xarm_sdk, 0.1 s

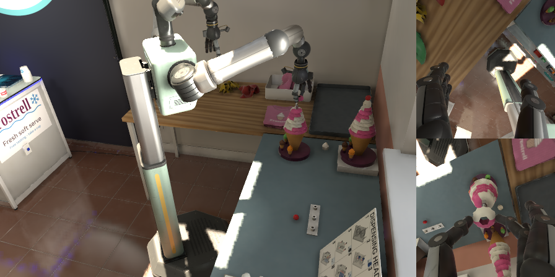R 622 -107 1114, 2 3 -100, 79 62 4, 40, tips 0 -32 144, 23 78 145, 0 25 146, -23 77 145. L 347 322 1244, 0 0 -100, 0 -100 0, 126, tips 0 76 145, 23 -74 147, 0 -74 147, -23 -74 147. Base. Camera -159 -1424 1902, 19 81 -55, 95 -29 -10
right.set_servo_cartesian([622.2, -107.4, 1114.3, 177.9, -0.6, 128.1])
right.set_gripper_position(270)
right.move_thumb(0.0, -32.3, 144.4)
right.move_index(23.0, 77.7, 144.9)
right.move_middle(0.0, 25.4, 146.2)
right.move_ring(-23.0, 77.3, 145.0)
left.set_servo_cartesian([347.0, 321.5, 1243.6, 179.9, 0.2, -0.1])
left.set_gripper_position(850)
left.move_thumb(0.0, 75.7, 144.9)
left.move_index(23.0, -74.1, 146.5)
left.move_middle(0.0, -74.1, 146.5)
left.move_ring(-23.0, -74.1, 146.5)
base.move(0.0, 0.0, 0.0)

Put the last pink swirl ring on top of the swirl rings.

right.set_servo_cartesian([618.1, -100.9, 1094.6, 178.0, -0.5, 127.6])
right.set_gripper_position(170)
right.move_thumb(0.0, -23.9, 142.8)
right.move_index(23.0, 77.3, 145.0)
right.move_middle(0.0, 13.5, 143.0)
right.move_ring(-23.0, 77.4, 144.9)
left.set_servo_cartesian([347.3, 321.7, 1243.5, 179.9, 0.2, -0.1])
